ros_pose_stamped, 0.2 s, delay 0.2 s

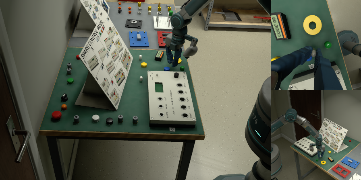R 426 -444 39, 0 0 -100, -70 71 0, 12. Base. Camera 784 797 911, -10 -76 -64, -99 10 4
pose: {position: {x: 0.4262, y: -0.4437, z: 0.0391}, orientation: {x: -0.378, y: 0.926, z: 0.001, w: 0.001}}
gripper: {position: 0.0122}
base: {forward: 0.0000, left: 0.0000, turn_left: 0.000}

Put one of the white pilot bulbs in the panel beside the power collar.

pose: {position: {x: 0.4442, y: -0.3863, z: 0.0969}, orientation: {x: -0.362, y: 0.932, z: 0.002, w: -0.001}}
gripper: {position: 0.0005}
